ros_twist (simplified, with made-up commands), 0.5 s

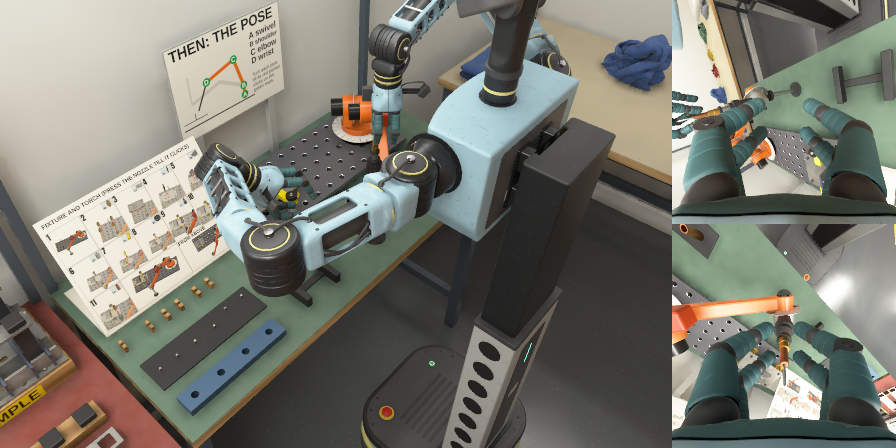R 297 16 1195, 0 0 -100, -69 73 0, 19, tips 19 -18 131, 19 18 131, -19 18 131, -19 -18 131. L 334 250 1130, -31 -67 -67, 23 63 -74, 38, tips 18 27 131, 19 -27 131, -19 -27 131, -19 27 131. Base. Camera -360 886 1987, 48 -52 -70, -74 -68 -1

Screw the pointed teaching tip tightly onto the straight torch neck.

right_twist: {linear: {x: 0.030, y: -0.007, z: -0.001}, angular: {x: 0.01, y: 0.01, z: 1.72}}
right_gripper: {position: 0.019}
right_thumb: {thumb_x: 0.000, thumb_y: 0.000, thumb_z: 0.000}
right_index: {index_x: 0.000, index_y: 0.000, index_z: 0.000}
right_middle: {middle_x: 0.000, middle_y: 0.000, middle_z: 0.000}
right_ring: {ring_x: 0.000, ring_y: 0.000, ring_z: 0.000}
left_twist: {linear: {x: 0.000, y: 0.000, z: 0.000}, angular: {x: 0.00, y: 0.00, z: 0.00}}
left_gripper: {position: 0.038}
left_thumb: {thumb_x: 0.000, thumb_y: 0.000, thumb_z: 0.000}
left_index: {index_x: 0.000, index_y: 0.000, index_z: 0.000}
left_middle: {middle_x: 0.000, middle_y: 0.000, middle_z: 0.000}
left_ring: {ring_x: 0.000, ring_y: 0.000, ring_z: 0.000}
cmd_vel: {linear: {x: 0.000, y: 0.000}, angular: {z: 0.000}}
